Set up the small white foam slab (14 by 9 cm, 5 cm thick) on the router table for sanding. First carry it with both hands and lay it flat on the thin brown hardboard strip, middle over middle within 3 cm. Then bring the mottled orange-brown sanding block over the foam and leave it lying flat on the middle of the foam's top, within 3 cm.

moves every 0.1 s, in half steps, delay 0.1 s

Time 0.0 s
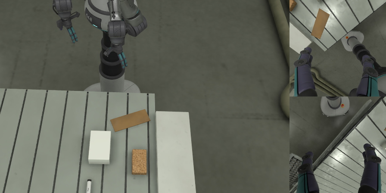C556 R427787521500600500571500430083t500450596i508549597m492549597e417733574 L482782485500600500428500570083t500550596i508451597m492451597e478727539

hold
Lt500502499i500498499m500498499
Lt500509496i500491496m500491496
Lt500516489i500483489m500483489
Lt500519485i500480485m500480485
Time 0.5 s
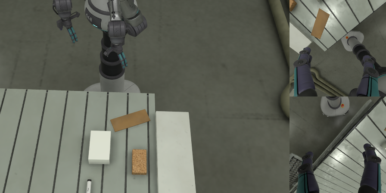C556 R427787521500600500571500430083t500450596i508549597m492549597e417733574 L482782485500600500428500570083t500555594i508445594m492445594e478727539

Lt500515487i500485487m500485487
hold
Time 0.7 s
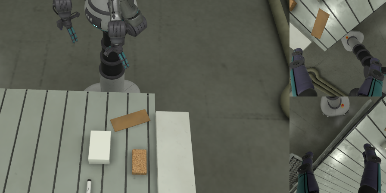C556 R427787521500600500571500430083t500450596i508549597m492549597e417733574 L482782485500600500428500570083t500564587i508436588m492436588e478727539

hold
hold
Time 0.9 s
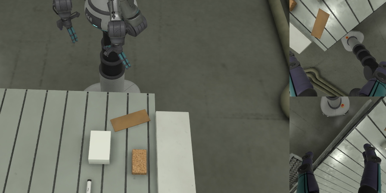C556 R427787521500600500571500430083t500450596i508549597m492549597e417733574 L482782485500600500428500570083t500573579i508429582m492429582e478727539

R501500498498502499500 L499500497500502500500
R502506490493510497500t500504500i500496500m500496500 L497506486498516499500t500497503i500502501m500502501
R503510482486518492500t500507500i500493500m500493500 L494514474496530500500t500493506i500505504m500505504
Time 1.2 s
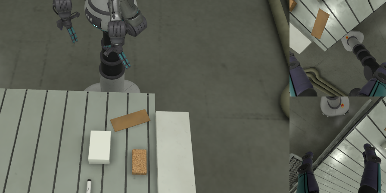C556 R427787520500600499571499430083t500450596i508549597m492549597e417733574 L482783484500600500429500570083t500573579i508429582m492429582e478727538

R505512478483520489500t500510500i500490500m500490500 L492516466494536500500t500490508i500508506m500508506
R506512476483522489500t500510500i500490500m500490500 L492516466494538500500t500490508i500507505m500507505
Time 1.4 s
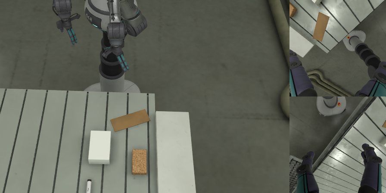C556 R427788518503600493565492424076t500456596i508543597m492543597e416733574 L481785481500600498439501580083t500568583i508433586m492433586e480727534

R506514476483522489500t500509500i500490500m500490500 L492516466494538498500i500504502m500504502
R506514476483522489500t500507500i500489500m500489500 L492516466494536498500t500500501i500501499m500501499
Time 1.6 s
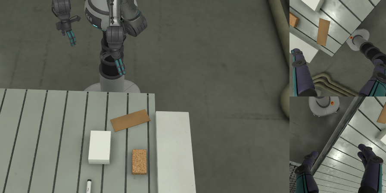C556 R428790515507599486558485420064t500462596i508537597m492537597e416733574 L480786477500600496451503587083t500562588i508439591m492439591e481727531

R506514476484520487500t500506500i500489500m500489500 L492516466494536498500t500499501i500487488m500487488
R506514476485520485500t500505500i500489500m500489500 L492516466494538498500t500498501i500488490m500488490
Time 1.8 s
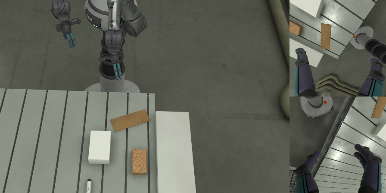C556 R428791513509598481553479418056t500465597i508532597m492532597e416733574 L480788474500600495460505592083t500561589i508441592m492441592e481727529

R503514477485522485500t500506500i500489500m500489500 L492516466494538498500t500489506i500496497m500496497
R503514477485522485500t500507500i500495500m500495500 L492518466494536498500t500499500i500496496m500496496
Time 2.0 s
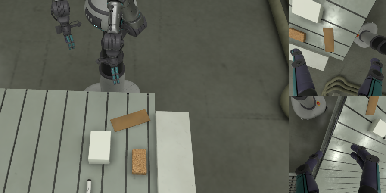C556 R429793510513595473543470415044t500469597i508524597m492524597e415734573 L479790470500600492477508597083t500560590i508433586m492433586e483727524

R506512476485520485500t500508499i500495499m500495499 L492516466493536497500t500501499i500501500m500501500
R506512476485520483500t500508499i500496499m500496499 L492516466493536495500t500504498i500504502m500504502
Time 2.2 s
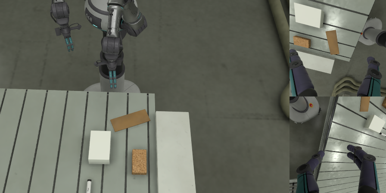C556 R429795507516593466534463414036t500473597i508521597m492521597e414735573 L478792466500600490491510599083t500557592i508433586m492433586e484728521

R505514478485520483500t500505500i500496500m500496500 L492516468495538496500i500506503m500506503
R505514478486518481500t500505500 L492516468495538496500
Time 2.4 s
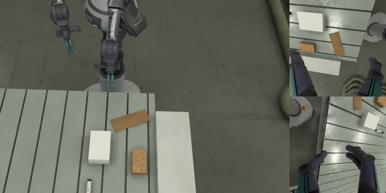C556 R430796504519590460525456414029t500478596i508518597m492518597e413736572 L477794462500599488505512599083t500559590i508436589m492436589e485729517

R506514476488518482500t500502500i500498500m500498500 L492516466493536495500i500502500m500502500
R506514476488518482500t500510497i500492498m500492498 L492516466494536493500i500499498m500499498
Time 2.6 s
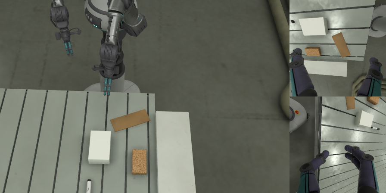C556 R431797502522586454516450415025t500480596i508517597m492517597e412737571 L476795459500599486519514597083t500560590i508440590m492440590e485730514

R506514476487518479500t500502500i500500499m500500499 L492516466494536493500i500502501m500502501
R506514476487518479500i500502500m500502500 L492516466494536493500
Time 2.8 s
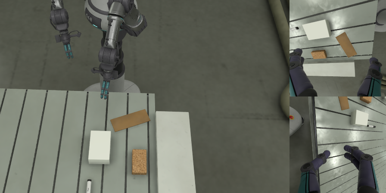C556 R431799499524582449507446416017t500485595i508513596m492513596e411738569 L475797455500599484532515593083t500560590i508439589m492439589e486731510

R506514476487518479500 L492516466494536493500
R506514476487516479500 L492516466494536493500
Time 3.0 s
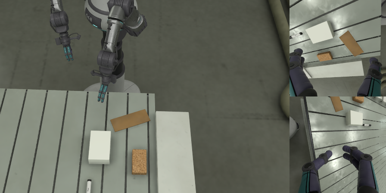C556 R432800496527578443497442419020t500484596i508515596m492515596e410740568 L474799451500598482545516588083t500560590i508441590m492441590e486733507

R503514477488516477500 L492518466494536493500
R503514477490516476500 L492516468494536493500
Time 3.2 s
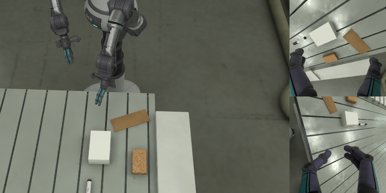C556 R432802494529573438487438422022t500483596i508516596m492516596e408743566 L473801448500598480557517581083t500560590i508441591m492441591e486735504

R506514476490514476500 L492516466495536491500
R506514476489514476500 L492516466495538491500
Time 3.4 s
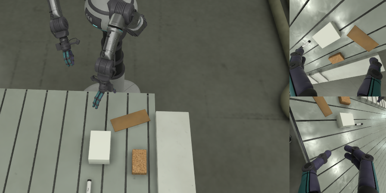C556 R432803492531569434480438425022t500483596i508516596m492516596e407744566 L472802445500598478565517574083t500560590i508441591m492441591e487736503

R506514476489514476500 L492516466495536491500
R506514476490514476500 L492516466495536491500
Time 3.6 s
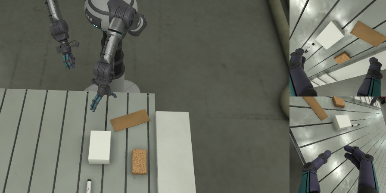C556 R433805489534563430470437429022t500483596i508516596m492516596e404748564 L472804441500597476575516564083t500560590i508441591m492441591e487739499

R506514476490512476500 L492516466493536491500
R506514476489512474500 L492516466494536489500
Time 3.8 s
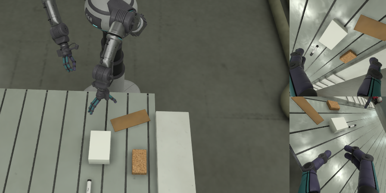C556 R434806486535557426461437433022t500483596i508516596m492516596e402752562 L471806438500597475583514553083t500560590i508441591m492441591e487741496

R506514476489510474500 L492516468494536489500
R506514476489510474500 L492516468496536490500
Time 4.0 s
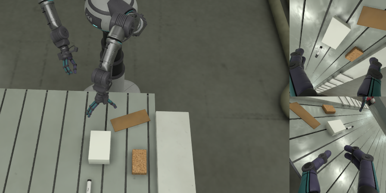C556 R434808484537551422452439437022t500483596i508516596m492516596e399757561 L470808434500596472590512541083t500560590i508441591m492441591e487744494

R506514476489510474500 L492516466496534490500
R506514476491508475500 L492518466494534489500
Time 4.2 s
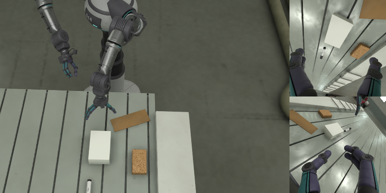C556 R435809480539542418442442443022t500483596i508516596m492516596e396767559 L468810429500595470596508525083t500560590i508441591m492441591e487749490

R506514476492508473500 L492516466494536489500
R505514478491506475500 L494514469494534489500
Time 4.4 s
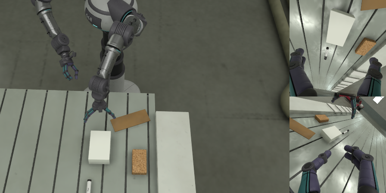C556 R435811478540537416437445445022t500483596i508516596m492516596e395771559 L468811427500595468599505516083t500560590i508441591m492441591e486751489

R504508486494504484500 L497510481497520492500
hold
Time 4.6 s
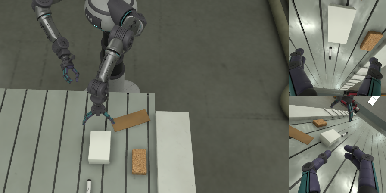C556 R436812476541531414430450449022t500483596i508516596m492516596e394778558 L467813423500594466600501503083t500560590i508441591m492441591e486754487

hold
hold
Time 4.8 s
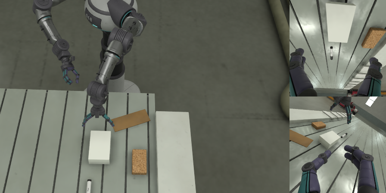C556 R436812475541529413429451450022t500483596i508516596m492516596e394780558 L467814422500594466600500500083t500560590i508441591m492441591e486756486

R500502500
R500508500e500508500 L500506500e497506501
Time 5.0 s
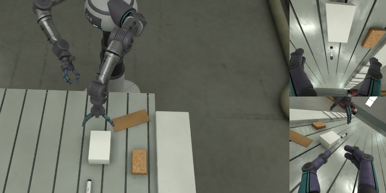C556 R436812475541529413429451450022t500483596i508516596m492516596e394780558 L467814422500594466600500500083t500560590i508441591m492441591e486756486

R500520500e500520500 L500520500e497520501
R500534500e500534500 L500534500e500534500
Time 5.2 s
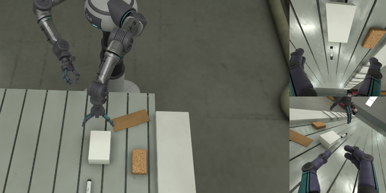C556 R436814475541529413429451450022t500483596i508516596m492516596e394783558 L467815422500594466600500500083t500560590i508441591m492441591e486757486

R500546500e500546500 L500546500e500542500
R499546502e500546500 L499546502e500542500
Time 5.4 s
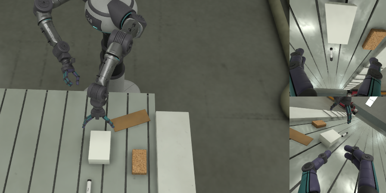C556 R436818475541529414429451450022t500483596i508516596m492516596e394788558 L467819422500594466600500500083t500560590i508441591m492441591e486762486

R499544502e500544500 L499544502e500542500
R500542500e500542500 L500542500e500542500
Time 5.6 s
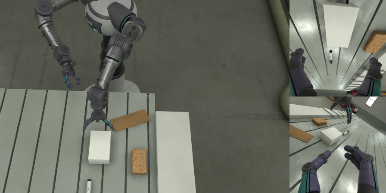C556 R436823475541529414429451450022t500483596i508516596m492516596e394792558 L467824422500594466600500500083t500560590i508441591m492441591e486766486

R500540500e500542500 L500540500e500540500
R500536500e500538500 L500536500e499536502
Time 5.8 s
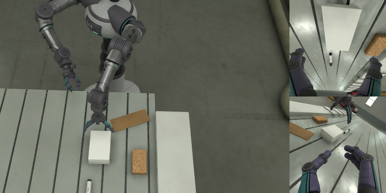C556 R436827475541529414429451450022t500483596i508516596m492516596e394795558 L467828422500594466600500500083t500560590i508441591m492441591e486769486

R500534500e500536500 L502534501e499536502
R502538501e500538500 L502538501e502538501
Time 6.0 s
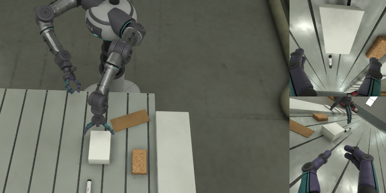C556 R436832475541529414429451450022t500483596i508516596m492516596e394801558 L467833422500594466600500500083t500560590i508441591m492441591e485775486

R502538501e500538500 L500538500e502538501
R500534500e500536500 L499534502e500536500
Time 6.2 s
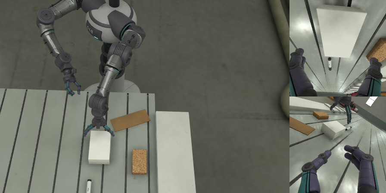C556 R436835475541529414429451450022t500483596i508516596m492516596e394803558 L467836422500594466600500500083t500560590i508441591m492441591e486777486

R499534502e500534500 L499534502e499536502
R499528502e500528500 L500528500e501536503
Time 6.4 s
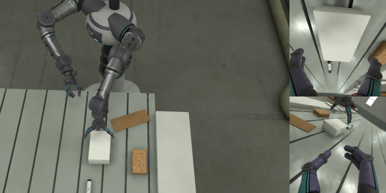C556 R436840475541529414429451450022t500483596i508516596m492516596e394809558 L467841422500594466600500500083t500560590i508441591m492441591e486783486

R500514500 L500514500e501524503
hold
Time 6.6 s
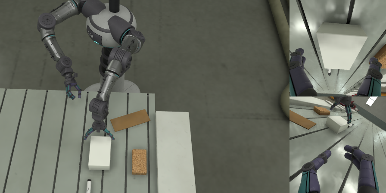C556 R436843475541529413429451450022t500483596i508516596m492516596e394811558 L467844422500594466600500500083t500560590i508441591m492441591e486786486

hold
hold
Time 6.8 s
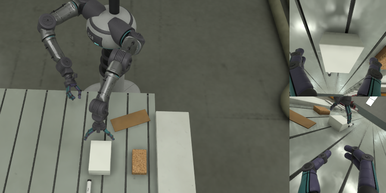C556 R436843475541529413429451450022t500483596i508516596m492516596e394811558 L467844422500594466600500500083t500560590i508441591m492441591e486786486

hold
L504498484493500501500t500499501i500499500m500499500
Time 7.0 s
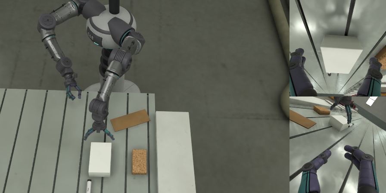C556 R436843475541529414429451450022t500483596i508516596m492516596e394811558 L467844422500594466600500500083t500560590i508441591m492441591e486786486

L509496469485500500500t500497501
L511504459478498500500t500499500i500501501m500501501
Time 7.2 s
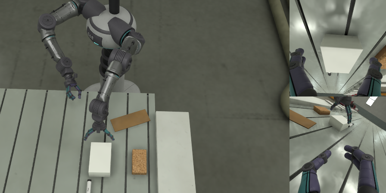C556 R436843475541529414429451450022t500483596i508516596m492516596e394811558 L467843421500593464600500500083t500560590i508441591m492441591e486786486

L511514455477498499500
L510526467483498499500
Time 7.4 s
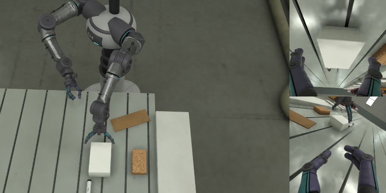C556 R436843475541529414429451450022t500483596i508516596m492516596e394811558 L468844415500589455600500501083t500558591i508441591m492441591e485790484

L505536483491500501500
L502534494
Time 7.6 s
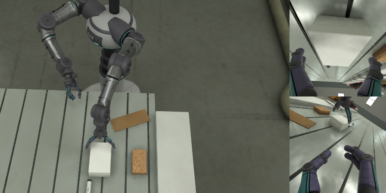C556 R436843475541529414429451450022t500483596i508516596m492516596e394811558 L469846412501587451600500501083t500558591i508442591m492442591e485791484

L500526500
L499514502
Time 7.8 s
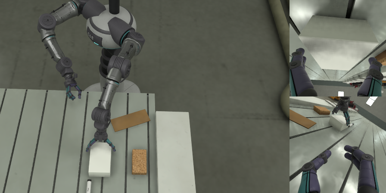C556 R436843475541529414429451450022t500483596i508516596m492516596e394811558 L469850412500587450600500501083t500558590i508442591m492442591e485794483

hold
L500500500
